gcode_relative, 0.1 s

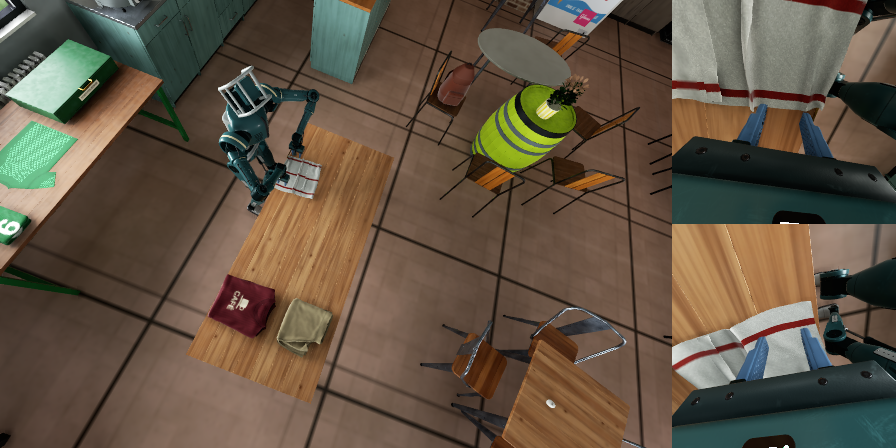R 308 -134 844, 0 0 -100, -100 0 0, 46. L 308 137 845, 0 0 -100, -100 0 0, 46. Base. Camera 772 -1033 2724, 1 37 -93, 93 34 15

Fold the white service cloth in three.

T1 G91 G1 X9.2 Y0.4 Z0.0 A0.0 B-0.1 C0.5 S46.2
T2 G91 G1 X5.8 Y-0.5 Z0.0 A0.0 B0.0 C0.5 S46.5
